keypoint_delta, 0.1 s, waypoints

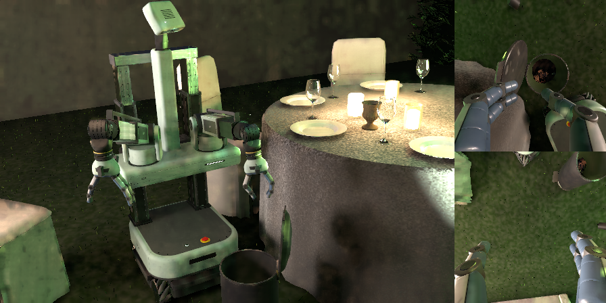R -418 640 1322, 0 100 0, 99 0 -16, 126, tips 0 -75 146, 12 74 147, -12 74 147. L 94 752 1543, 13 98 -14, -99 13 0, 38, tips 0 27 145, 12 -28 147, -12 -28 146. Camera 1430, -2 35 94, 100 5 0

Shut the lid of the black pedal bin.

R500500500 L547483485500502520491504510t500501500i500501500m500501499
